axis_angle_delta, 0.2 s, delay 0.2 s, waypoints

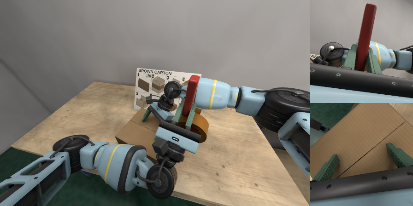R 478 22 920, -32 49 -81, 84 55 0, 109. L 423 -101 1119, 76 -39 53, -47 -88 3, 22. Base. Head 0 41. Camera 192 0 1330, 75 0 -66, 0 -100 0

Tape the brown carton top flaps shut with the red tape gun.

right position: 0.3 -0.1 0.6; rotation: -0.62 0.62 -0.49 0.6; gripper: 6.9
left position: 0.3 0.3 -0.3; rotation: -0.48 0.84 0.26 0.3; gripper: 0.0
base: 0.0 0.0 0.0
head: 0.7 0.1
